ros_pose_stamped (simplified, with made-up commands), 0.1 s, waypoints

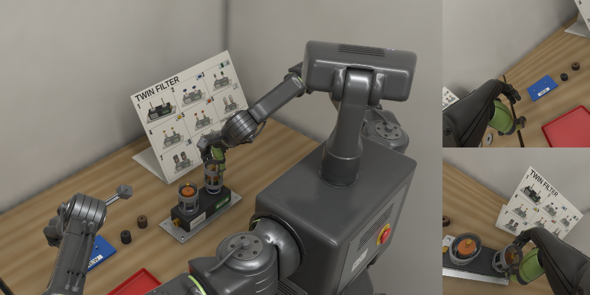R 461 -135 973, 0 0 -100, 97 -25 0, 50, tips 15 13 124, 24 78 126, 6 77 125, -10 43 56, -22 42 51. L 443 316 1024, 0 0 -100, -100 1 0, 35, tips 15 -22 124, 24 -72 125, 7 -72 126, -10 -40 66, -21 -39 60. Base. Camera -261 610 1862, 53 -57 -62, -73 -69 1
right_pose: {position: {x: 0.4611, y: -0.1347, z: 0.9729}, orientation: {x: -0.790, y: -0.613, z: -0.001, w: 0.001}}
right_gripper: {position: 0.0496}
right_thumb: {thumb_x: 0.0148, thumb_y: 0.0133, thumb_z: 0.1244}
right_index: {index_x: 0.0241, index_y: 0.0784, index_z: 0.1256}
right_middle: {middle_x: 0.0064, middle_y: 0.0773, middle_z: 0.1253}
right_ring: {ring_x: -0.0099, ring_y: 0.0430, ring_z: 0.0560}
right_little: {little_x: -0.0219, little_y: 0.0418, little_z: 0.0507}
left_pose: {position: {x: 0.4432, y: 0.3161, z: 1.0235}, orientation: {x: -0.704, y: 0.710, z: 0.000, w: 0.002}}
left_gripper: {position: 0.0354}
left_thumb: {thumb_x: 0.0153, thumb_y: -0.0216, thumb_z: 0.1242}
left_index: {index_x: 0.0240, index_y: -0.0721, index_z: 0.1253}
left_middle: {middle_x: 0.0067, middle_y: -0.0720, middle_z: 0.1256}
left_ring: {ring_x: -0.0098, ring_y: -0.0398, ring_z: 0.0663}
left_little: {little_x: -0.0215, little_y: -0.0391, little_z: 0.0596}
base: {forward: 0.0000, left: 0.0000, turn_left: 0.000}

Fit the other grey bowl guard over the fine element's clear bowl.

right_pose: {position: {x: 0.4607, y: -0.1343, z: 0.9705}, orientation: {x: -0.836, y: -0.549, z: -0.001, w: -0.002}}
right_gripper: {position: 0.0351}
right_thumb: {thumb_x: 0.0155, thumb_y: 0.0303, thumb_z: 0.1224}
right_index: {index_x: 0.0231, index_y: 0.0704, index_z: 0.1246}
right_middle: {middle_x: 0.0064, middle_y: 0.0694, middle_z: 0.1234}
right_ring: {ring_x: -0.0100, ring_y: 0.0428, ring_z: 0.0558}
right_little: {little_x: -0.0215, little_y: 0.0418, little_z: 0.0506}
left_pose: {position: {x: 0.4432, y: 0.3164, z: 1.0235}, orientation: {x: -0.705, y: 0.709, z: 0.000, w: 0.000}}
left_gripper: {position: 0.0357}
left_thumb: {thumb_x: 0.0155, thumb_y: -0.0212, thumb_z: 0.1242}
left_index: {index_x: 0.0239, index_y: -0.0723, index_z: 0.1249}
left_ring: {ring_x: -0.0098, ring_y: -0.0399, ring_z: 0.0655}
left_little: {little_x: -0.0210, little_y: -0.0393, little_z: 0.0589}
base: {forward: -0.0001, left: 0.0002, turn_left: 0.000}
